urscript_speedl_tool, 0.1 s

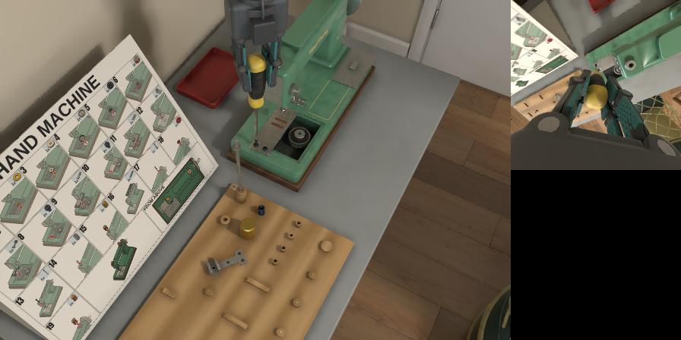R -3 596 605, 0 100 -2, 97 1 25, 28. Base. Camera 840, -1 82 57, 100 1 0

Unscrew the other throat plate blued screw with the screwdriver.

speedl(in_tool([0.008, 0.000, 0.019, 0.01, -0.07, -0.74]), a=5)
rq_move(255)
set_base([0.000, 0.000, 0.00])
